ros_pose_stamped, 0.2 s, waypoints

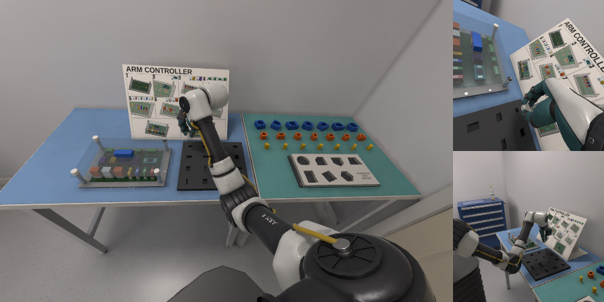R 614 -267 111, 0 0 -100, 97 24 0, 9, tips 14 34 124, 24 57 125, 5 60 125, -10 43 56, -22 42 51. Base. Head -36 40. Camera 136 -53 574, 51 -45 -73, -58 -81 9
pose: {position: {x: 0.6136, y: -0.2669, z: 0.1105}, orientation: {x: -0.618, y: -0.786, z: -0.001, w: 0.001}}
gripper: {position: 0.0091}
thumb: {thumb_x: 0.0140, thumb_y: 0.0344, thumb_z: 0.1239}
index: {index_x: 0.0236, index_y: 0.0573, index_z: 0.1252}
middle: {middle_x: 0.0053, middle_y: 0.0598, middle_z: 0.1250}
ring: {ring_x: -0.0102, ring_y: 0.0428, ring_z: 0.0561}
little: {little_x: -0.0218, little_y: 0.0418, little_z: 0.0512}
base: {forward: 0.0000, left: 0.0000, turn_left: 0.000}
head: {pan: -0.627, tilt: 0.697}

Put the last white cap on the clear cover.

pose: {position: {x: 0.6403, y: -0.2123, z: 0.1105}, orientation: {x: -0.604, y: -0.797, z: -0.001, w: 0.000}}
gripper: {position: 0.0000}
thumb: {thumb_x: 0.0159, thumb_y: 0.0574, thumb_z: 0.1149}
index: {index_x: 0.0215, index_y: 0.0462, index_z: 0.1209}
middle: {middle_x: 0.0052, middle_y: 0.0481, middle_z: 0.1197}
ring: {ring_x: -0.0097, ring_y: 0.0417, ring_z: 0.0563}
little: {little_x: -0.0214, little_y: 0.0417, little_z: 0.0511}
base: {forward: -0.0001, left: -0.0003, turn_left: 0.000}
